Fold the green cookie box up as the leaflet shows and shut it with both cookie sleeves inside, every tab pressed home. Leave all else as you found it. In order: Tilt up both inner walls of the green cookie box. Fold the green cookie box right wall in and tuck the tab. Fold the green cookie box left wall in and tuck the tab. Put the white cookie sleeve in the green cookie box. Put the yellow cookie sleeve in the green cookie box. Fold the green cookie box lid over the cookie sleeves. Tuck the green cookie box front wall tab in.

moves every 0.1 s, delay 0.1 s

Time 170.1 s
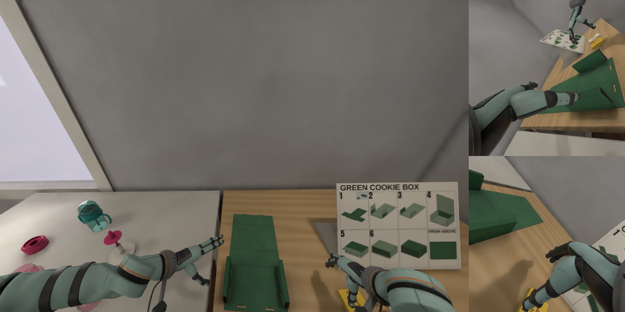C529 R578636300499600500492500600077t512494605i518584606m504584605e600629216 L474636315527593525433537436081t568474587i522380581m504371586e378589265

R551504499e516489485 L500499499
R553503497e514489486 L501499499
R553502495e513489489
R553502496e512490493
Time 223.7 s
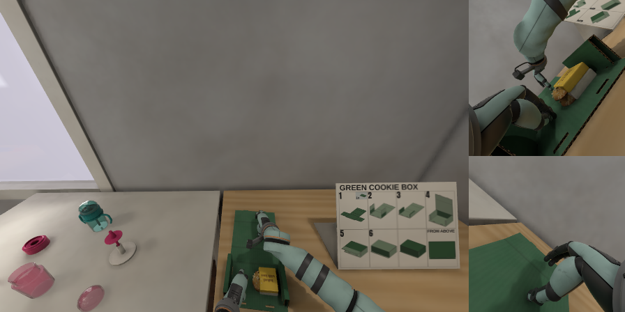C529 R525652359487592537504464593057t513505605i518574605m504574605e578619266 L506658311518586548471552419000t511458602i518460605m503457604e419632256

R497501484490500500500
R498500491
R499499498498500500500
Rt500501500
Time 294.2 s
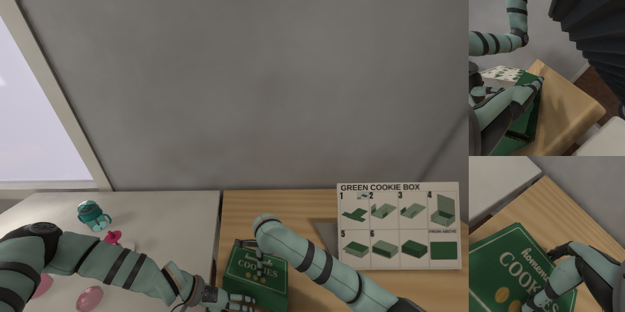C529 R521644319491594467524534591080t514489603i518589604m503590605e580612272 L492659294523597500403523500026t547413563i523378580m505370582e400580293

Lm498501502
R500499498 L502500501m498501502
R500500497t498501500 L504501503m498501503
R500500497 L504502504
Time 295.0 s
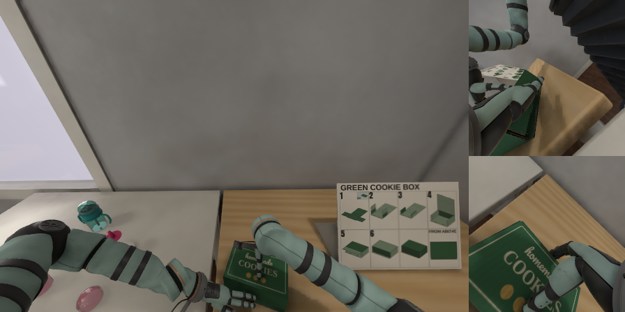C529 R521645318491594467524534591080t511490603i518590604m503590605e580612271 L493661297524597500403524500026t547413563i523378580m504371586e403580295

Lm497503503
Lm497504504
Rt501500500 Lm497500499
Rt501500500i500499500 L501499500
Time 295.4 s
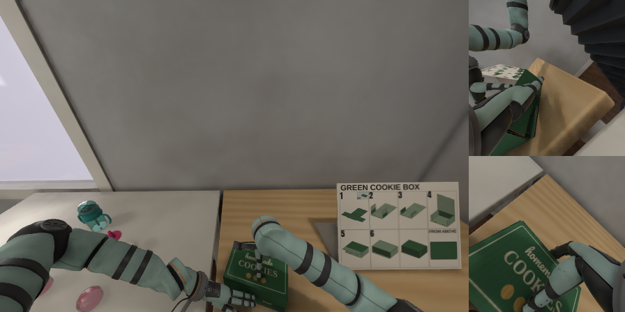C529 R520645318491594467524534591080t512489603i518590604m503590605e580612271 L494661297523597500403523500023t547413563i523378580m503376591e403580295

Rt502500500 L501499501m498495494
L501499503m498496494
R500500498t502501500 L502501502m498496493
R500502497 L501502501m497496493
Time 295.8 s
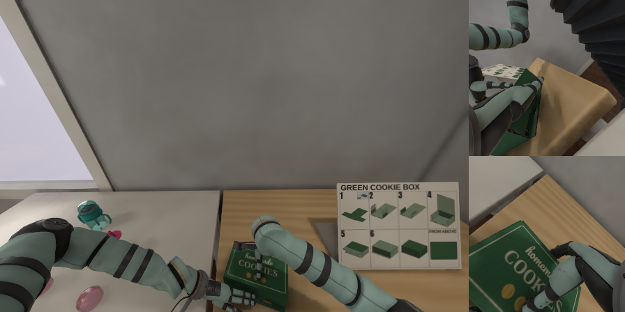C529 R521645318491594467524534591080t512489603i518590604m503590605e580612271 L494662298523597500403523500024t547413563i523378580m505374590e404579296

R500504497i500498501m500499500 L500503500m496496493
R500505498 L500504500m496496493
R499505498t501502500i500497501 L500503500m495496493
R499505498t501503501i500496501 L500502500m495496492
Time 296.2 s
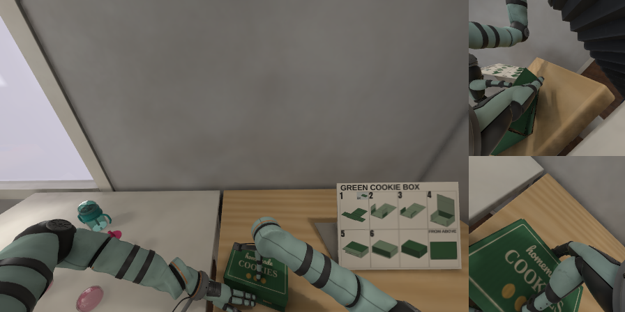C529 R520647318491594467524534591080t512489603i518591603m503591605e580613271 L494664298523597500403523501025t547413563i523378580m505373588e405581296

R500505497t502504501m500498501
R500504497t502505501i500496501 Lm495497492
R500503497t502507501i500494501 Lm494496492
Ri500493502m500497500 Lm494497495
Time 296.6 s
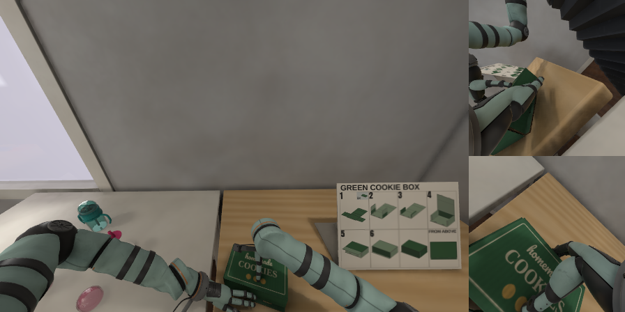C529 R520647318491594467524534591080t513489602i518590603m503591605e580613271 L494665298523597500403523501025t547413563i523378580m505372584e405581296

Rt502506501i500491502 L500498500m494497497
Ri500489503
Rt502505501i500487504m500496501 Lm494498498
Ri500486504 Lm494498499
Rt502505501i500485504 L501498500
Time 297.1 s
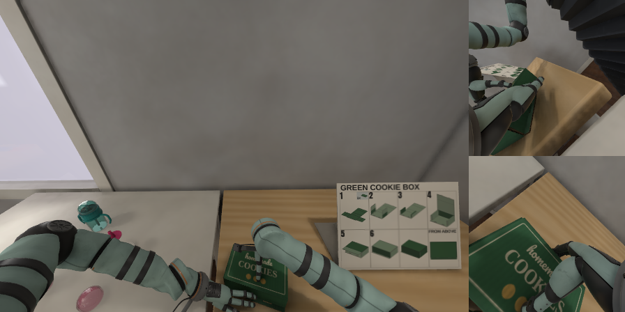C529 R520647318491594467524534591080t513489602i518589604m503590605e580613271 L494665298523597500403523501026t547413563i523378580m504371583e405581296

hold
Lm493498499
hold
Lm493499499
Ri499485503
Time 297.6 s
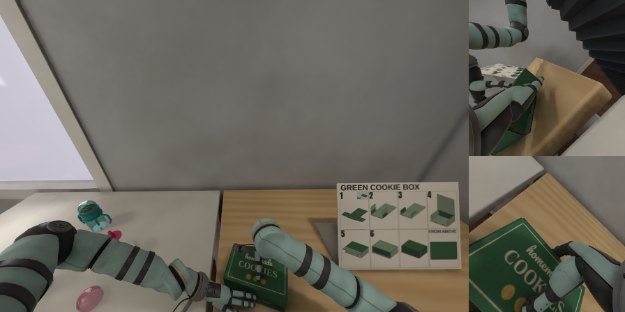C529 R521647318491594467524534591080t513489602i518589604m503590605e580613271 L494665298523597500403523501026t547413563i523378580m504371585e404581296

hold
Rm501497500
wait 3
Rm500497501 Lm492499498
hold
hold
Lm492499499
hold
hold
Lm492499498
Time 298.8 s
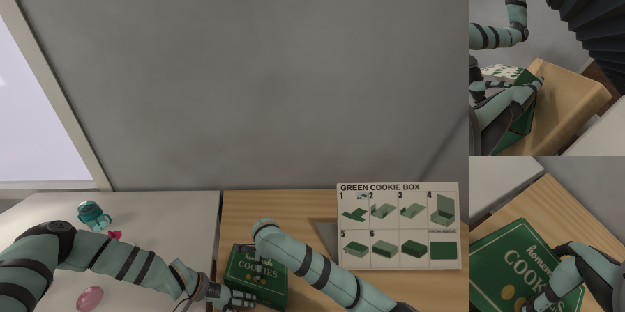C529 R520647318491594468524534591080t513488602i518588604m504589605e580613271 L494664298524597500403524501026t547413563i523378580m504371586e404581296

Rm499497500 Lm492499497
hold
hold
Rm500498501
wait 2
Lm492498496
Lm492498495
Lm492498495
Lm492498495
Lm492498495
Lm492498494
Lm492497493
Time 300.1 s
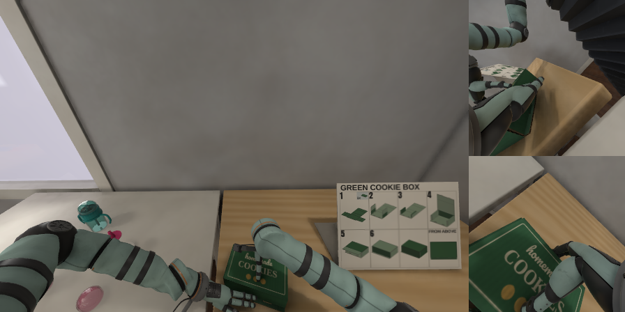C529 R520647318491594468524534591080t513488602i518588604m503590605e580613271 L494664298523597500403523501025t547413563i523378580m504372586e405581296

Rt501505501 Lm492497492
Lm492498494
Rm500498500
hold
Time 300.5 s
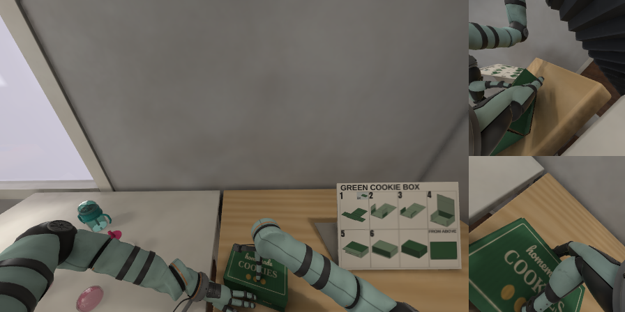C529 R520647318491594468524534591080t513488602i518588604m503590606e580613271 L494665298523597500403523501026t547413563i523378580m504371582e405581296

Lm492498497
Lm492498498
Ri500486503 Lm492498499
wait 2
Lm492499499
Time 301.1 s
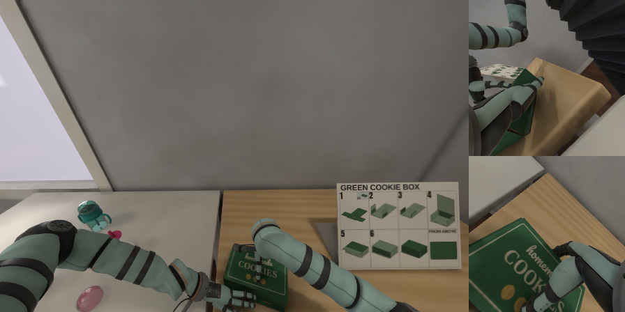C529 R520647318491594468524534591080t513488602i518588604m503590605e580613271 L494665298523597500403523501026t547413563i523378580m504371583e405581296

hold
Lm492499499
Lm492500500
Lm492500500
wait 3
Ri499486503m501498500
Lm492500500
hold
Rm500498500
hold
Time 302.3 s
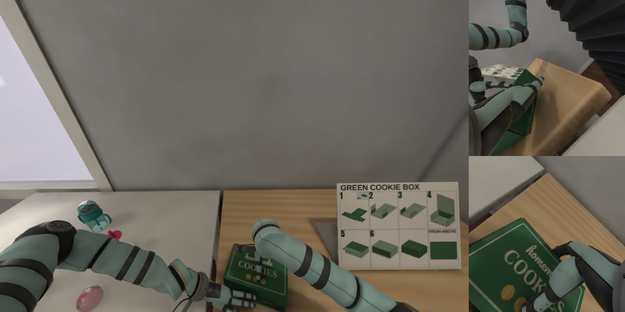C529 R520647318491594468524534591080t513488602i518588604m504590605e580613271 L494664298524597500403524501026t547413562i523378580m504371585e404581296

Lm492499498
hold
hold
Rm500498501
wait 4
Lm492500499
Rm499498500
hold
hold
R501498501 L500497497
R503493505i500486503 L498496493
R504487509m501500500 L494493489
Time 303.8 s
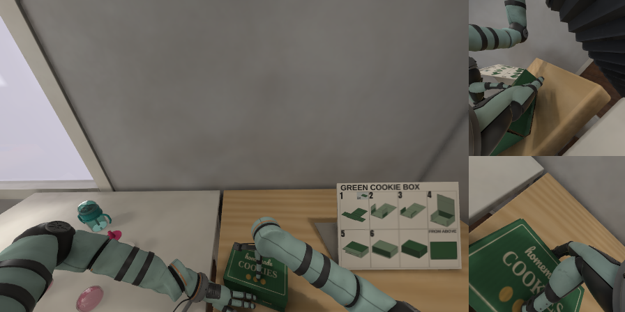C529 R521647319491594467524534591080t513490602i517584605m503588605e580613271 L494664297523597500403523501025t547413563i523378580m501372586e404581295

R505482511t500503500m501501500 L489489488
R509472513t499499501i500503500e500487510 L480481494m502499500
R514463516t499497501i500512498m500501500 L472474501m506500501
R517459517i500512497 L468470506m507501501
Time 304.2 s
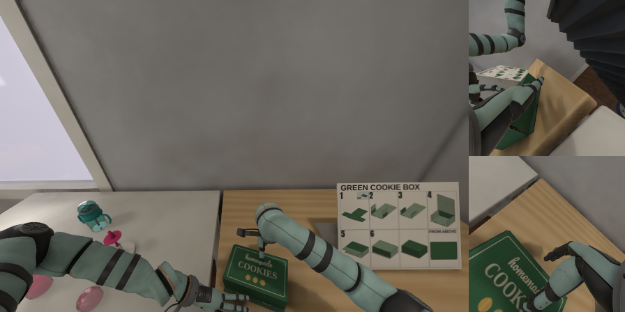C529 R524637325491594467524534591079t513492603i518578607m504589605e580609274 L487658294523597500403523500026t547413563i523378580m498370584e398578292

R518458517t500498500i500508498 L467469507m504501501
R518457518i500504499 L467469507m502500500
R518459517 L470471505
R512474509e502485507 L482481502
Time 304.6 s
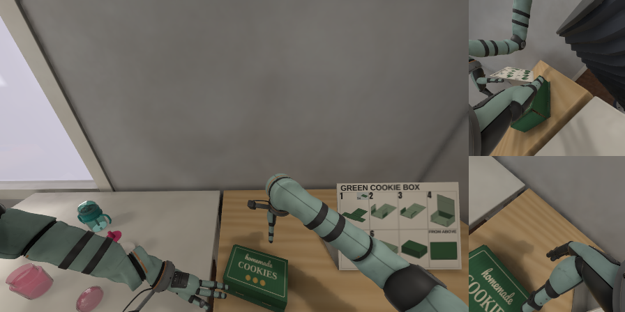C529 R532619333491594467524534591080t513489603i518588605m504589605e584597281 L472645297524597501403524500026t547413563i523378580m503371586e391557289

R504490502
L499498500
R501499499
hold
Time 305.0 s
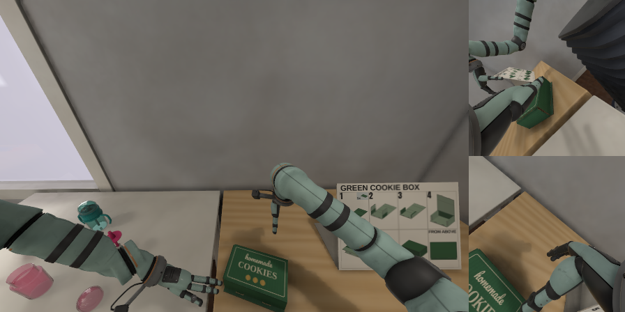C529 R533615335491594467524534591080t513489603i518589604m504589605e585593283 L469642298523597500403523500026t547413563i523378580m503371586e391549287

hold
hold
hold
L501499499
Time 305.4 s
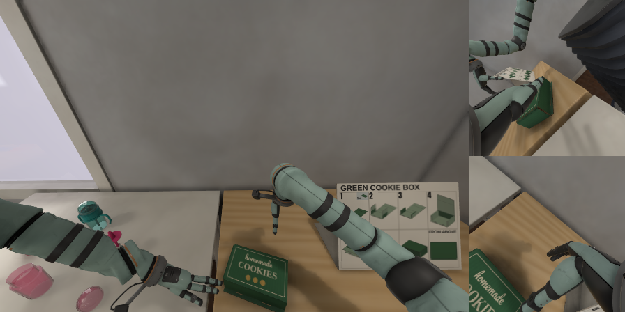C529 R534615335491594467524534591080t513489603i518589604m504589605e585593283 L469642298523597500403523500026t547413563i523378580m503371586e391549287

hold
hold
hold
